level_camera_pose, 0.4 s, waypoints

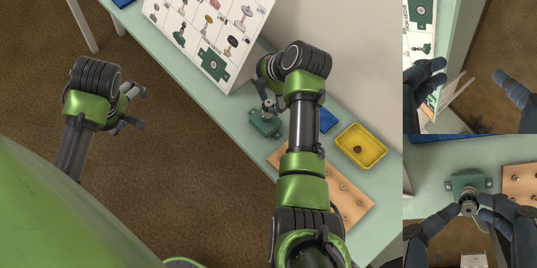R 119 868 514, 1 100 -1, 65 -2 -76, 21, tips 0 -21 144, 12 18 146, -12 18 145. L -213 821 482, 20 82 53, -48 56 -68, 60, tips 0 39 146, 12 -38 146, -12 -38 146. Base. Camera 1867, -5 89 44, 100 6 0
R530717378501600499565498424021t500500500i500500500m500500500 L447705370520582553452556432060t500500500i500500500m500500500 B500500500

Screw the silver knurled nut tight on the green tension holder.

R529717378501600500599499515024t500501501i500501501m500500501 Lt500501500i500499500m500499500
